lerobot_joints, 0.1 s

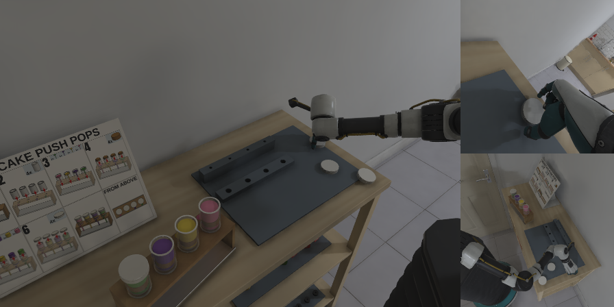R joints -9 54 75 20 -81 110, 257 -698 28, 3 -1 -100, -41 -91 0, 48, tips 14 4 125, 15 89 125, 7 44 75, -10 40 66, -21 39 60. Torso joints 459. Base. Camera 453 327 803, 9 -76 -65, -99 -12 1
{"j1.pos": -8.9, "j2.pos": 54.3, "j3.pos": 74.6, "j4.pos": 19.9, "j5.pos": -81.2, "j6.pos": 110.4, "grip.pos": 50, "thumb_x.pos": 14.5, "thumb_y.pos": 3.6, "thumb_z.pos": 124.6, "index_x.pos": 14.6, "index_y.pos": 89.2, "index_z.pos": 125.2, "middle_x.pos": 6.6, "middle_y.pos": 43.7, "middle_z.pos": 74.6, "ring_x.pos": -9.6, "ring_y.pos": 40.5, "ring_z.pos": 65.7, "little_x.pos": -20.9, "little_y.pos": 38.6, "little_z.pos": 59.9, "t1.pos": 459.4, "forward.pos": 0.0, "left.pos": 0.0, "turn_left.pos": 0.0}

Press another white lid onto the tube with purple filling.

{"j1.pos": -8.1, "j2.pos": 53.5, "j3.pos": 73.7, "j4.pos": 19.0, "j5.pos": -80.8, "j6.pos": 109.8, "grip.pos": 44, "thumb_x.pos": 14.6, "thumb_y.pos": 6.9, "thumb_z.pos": 124.5, "index_x.pos": 14.6, "index_y.pos": 84.8, "index_z.pos": 125.2, "middle_x.pos": 6.6, "middle_y.pos": 43.7, "middle_z.pos": 74.6, "ring_x.pos": -9.6, "ring_y.pos": 40.5, "ring_z.pos": 65.3, "little_x.pos": -20.7, "little_y.pos": 38.6, "little_z.pos": 60.1, "t1.pos": 459.4, "forward.pos": -0.1, "left.pos": 0.3, "turn_left.pos": 0.0}
